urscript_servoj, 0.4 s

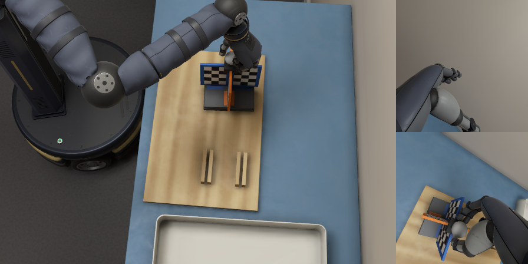R joints 48 53 -51 90 56 -86 53, 534 -338 193, -39 17 -90, 82 -38 -43, 36, tips 15 21 124, 24 73 125, 6 72 125, -10 41 63, -22 40 58. L joints 1 15 -13 116 32 -19 80, 553 89 355, 46 -88 11, -89 -46 2, 96, tips 15 12 123, 21 -106 124, 4 -106 125, -13 -107 122, -28 -104 102. Torso joints 840. Camera 369 -984 1375, 4 36 -93, 99 -15 -2
servoj([0.8370, 0.9177, -0.8960, 1.5738, 0.9827, -1.5028, 0.9315]) # right
rq_move(158) # right
set_thumb([0.015, 0.021, 0.124]) # right
set_index([0.024, 0.073, 0.125]) # right
set_middle([0.006, 0.072, 0.125]) # right
set_ring([-0.010, 0.041, 0.063]) # right
set_little([-0.022, 0.040, 0.058]) # right
servoj([0.0094, 0.2566, -0.2322, 2.0306, 0.5545, -0.3372, 1.3955]) # left
rq_move(0) # left
set_thumb([0.015, 0.012, 0.123]) # left
set_index([0.021, -0.106, 0.124]) # left
set_middle([0.004, -0.106, 0.125]) # left
set_ring([-0.013, -0.107, 0.122]) # left
set_little([-0.028, -0.104, 0.102]) # left
set_torso([0.840])

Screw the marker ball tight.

servoj([0.9018, 0.9224, -0.9711, 1.5194, 1.1716, -1.3801, 0.0387]) # right
rq_move(159) # right
set_index([0.023, 0.073, 0.125]) # right
set_ring([-0.010, 0.041, 0.065]) # right
set_little([-0.021, 0.040, 0.059]) # right
